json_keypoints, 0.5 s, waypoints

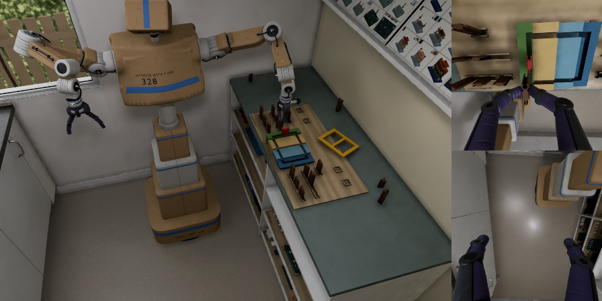R 255 -381 339, 0 0 -100, 0 100 0, 126, tips 0 -74 146, 0 74 147. L 266 576 168, -4 -2 -100, 100 -1 -4, 5, tips 0 10 145, 0 -13 146. Base. Camera 1522 -66 1390, -67 18 -72, 26 96 -1
{"right": {"points": [255.4, -380.7, 459.0, 255.1, -453.7, 338.9, 255.2, -307.6, 339.0], "thumb": [0.0, -74.4, 146.1], "index": [0.0, 73.6, 146.7]}, "left": {"points": [271.3, 578.4, 287.4, 278.8, 575.5, 167.0, 253.4, 575.7, 168.1], "thumb": [0.0, 9.5, 145.5], "index": [0.0, -12.5, 146.4]}, "base": [0.0, 0.0, 0.000]}

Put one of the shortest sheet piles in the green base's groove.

{"right": {"points": [255.3, -380.8, 458.9, 255.2, -453.7, 338.9, 255.3, -307.6, 339.0]}, "left": {"points": [275.3, 577.7, 280.6, 282.1, 576.9, 160.4, 262.2, 577.1, 160.9], "thumb": [0.0, -10.5, 134.2], "index": [0.0, 18.3, 128.7]}}
